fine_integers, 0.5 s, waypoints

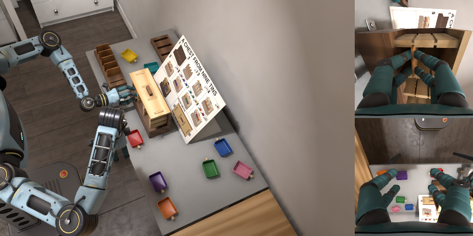R 422 -230 291, 0 0 -100, 0 100 0, 60, tips 19 -38 131, 19 38 131, -19 38 131, -19 -38 131. L 605 103 105, 99 2 -16, 16 -4 99, 0, tips 19 5 131, 19 -8 131, -19 -7 131, -19 7 130. Base. Camera 341 -724 1352, 27 43 -86, 91 -41 8
42237,-22980,29142,19,-31401,-26,5996,1861,-3825,13107,1857,3791,13088,-1857,3783,13064,-1857,-3786,13064,60492,10295,10534,13478,13183,11772,0,1876,549,13063,1857,-784,13111,-1857,-676,13058,-1857,666,13013,0,0,0

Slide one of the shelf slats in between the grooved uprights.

42234,-23010,29143,17,-31395,-25,6019,1861,-3778,13086,1857,3770,13091,-1857,3770,13066,-1857,-3771,13066,61899,10304,10497,13848,13531,11530,0,1876,-1663,11855,1857,2738,10503,-1857,2634,10703,-1857,-2613,10536,-12,-1,-2
